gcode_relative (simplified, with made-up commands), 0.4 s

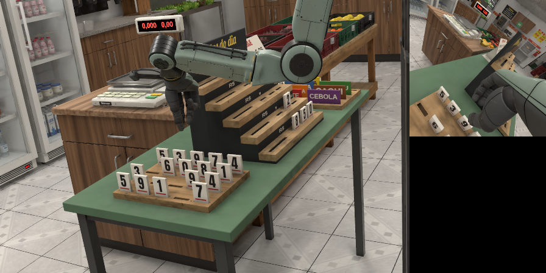R 537 -64 948, 0 -2 -100, 4 -100 2, 28, tips 19 33 149, 31 79 150, 8 80 150, -13 48 80. Base. Camera 19 1319 1391, 30 -90 -32, -95 -27 -13

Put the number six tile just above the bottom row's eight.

G91 G1 X34.6 Y30.2 Z-42.2 A0.6 B0.0 C-11.0 S27.9
